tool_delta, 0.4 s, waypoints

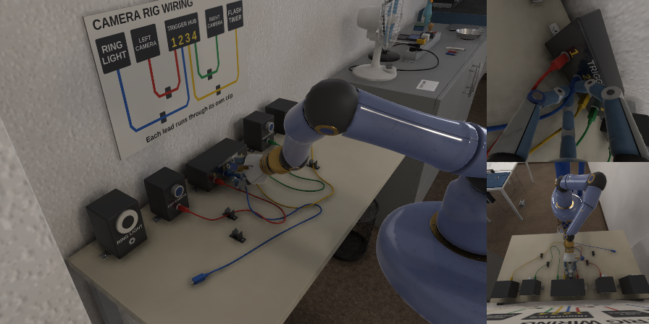R -58 647 932, -65 57 50, 30 -41 86, 5, tips 0 -4 145, 18 11 146, -5 4 146. Base. Camera 1456, -2 54 84, 100 5 0

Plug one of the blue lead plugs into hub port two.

R501499504500500500517t500522485i473484481m527484476 B500500500
